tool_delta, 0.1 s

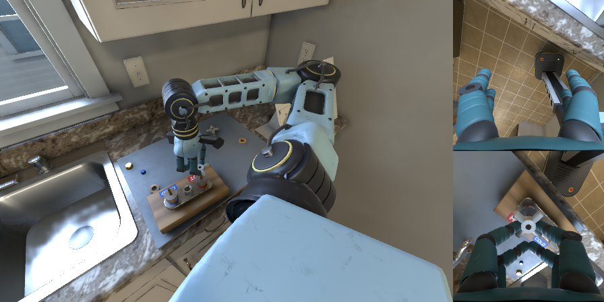R -96 412 320, 0 100 0, -19 0 -98, 16, tips 19 -16 130, 19 16 130, -19 6 126, -19 -6 126. L -411 234 -230, 0 100 0, 45 0 89, 112, tips 19 66 131, 19 -66 131, -19 -66 131, -19 66 131. Base. Head -63 47. Camera 563, 0 73 68, 100 0 0

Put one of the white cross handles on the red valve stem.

R500500502500500499485t500511496i500481492m500493497r500507497 L500500500 B500500500
